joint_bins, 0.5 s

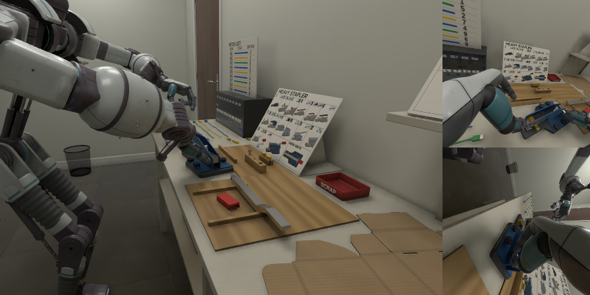R joints 94 75 -100 117 127 -21 -126, 605 -232 61, 67 27 -69, -36 93 1, 0, tips 22 44 153, 24 74 154, 9 55 83. L joints 92 69 -90 142 21 -47 121, 545 83 191, 11 -69 -71, -99 -16 0, 34, tips 21 -20 153, 21 -95 154, 9 -55 93. Torso joints 470. Camera 534 -1143 385, 14 95 -30, 99 -14 0

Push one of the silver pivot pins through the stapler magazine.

128 127 128 128 128 128 129 0 129 130 128 129 127 128 128 128 127 128 128 128 128 128 128 128 74 128 128 128 128 128 128 128 128 128 128
